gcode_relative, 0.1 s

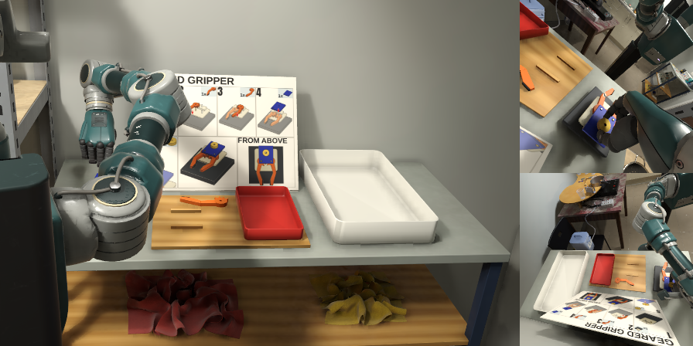R 564 -279 86, 1 0 -100, -96 29 -1, 11, tips 15 29 124, 15 66 125, 6 45 63, -10 43 56, -22 42 51. Base. Camera -683 12 656, 80 -44 -41, -46 -89 7

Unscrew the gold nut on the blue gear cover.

G91 G1 X-1.0 Y0.2 Z-0.8 A-0.2 B0.1 C-5.2 S11.1
M100 (thumb) 0.0 -3.1 0.1
M100 (index) 0.1 4.1 0.0
